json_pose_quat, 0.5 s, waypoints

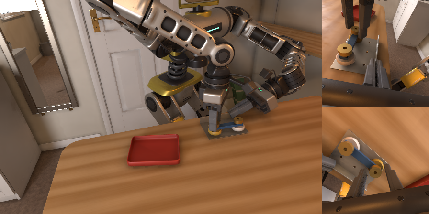R 322 -271 823, 0 0 -100, 36 -93 0, 40. L 317 -165 802, -50 -74 -45, -83 55 0, 3. Base. Camera 612 -709 1189, -67 55 -51, 67 73 -9
{"right": {"position": [0.322, -0.271, 0.823], "rotation": [0.001, 0.983, 0.185, 0.000], "gripper": 0.040}, "left": {"position": [0.317, -0.165, 0.802], "rotation": [0.462, 0.401, -0.751, 0.249], "gripper": 0.003}, "base": [0.000, 0.000, 0.000]}

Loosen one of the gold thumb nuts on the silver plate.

{"right": {"position": [0.323, -0.271, 0.823], "rotation": [0.001, 0.982, 0.186, 0.000], "gripper": 0.035}, "left": {"position": [0.316, -0.164, 0.802], "rotation": [0.462, 0.400, -0.751, 0.248], "gripper": 0.000}}
